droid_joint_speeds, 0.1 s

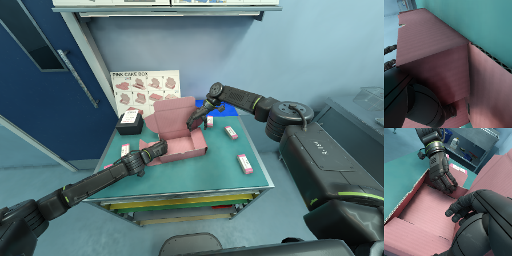R joints 84 21 -98 51 133 -74 -66, 571 -76 985, -25 1 -97, -1 100 1, 61, tips 13 3 104, 18 76 105, 3 76 105, -11 77 102, -23 76 91. L joints 35 47 -66 108 5 -27 -18, 545 119 899, 84 11 -53, -12 99 2, 0, tips 9 -34 103, 17 -44 105, 5 -43 106, -11 -43 101, -23 -42 91. Torso joints 780. Base. Head -5 46. Camera 131 -7 1452, 69 -6 -72, -9 -100 0

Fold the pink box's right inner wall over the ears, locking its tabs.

[0.38, 0.23, -0.60, 1.48, -0.92, 1.68, 1.12, 0.00, 0.000, -0.015, -0.004, 0.000, 0.010, 0.001, 0.000, 0.021, 0.001, 0.000, 0.015, 0.001, -0.004, 0.025, -0.015, 0.01, 0.01, 0.00, 0.01, 0.01, 0.00, 0.00, 1.00, 0.000, 0.000, 0.000, 0.000, 0.000, 0.000, 0.000, 0.000, 0.000, 0.000, 0.000, 0.000, 0.000, 0.000, 0.000, -0.004, 0.000, 0.000, 0.00, 0.00, 0.00]
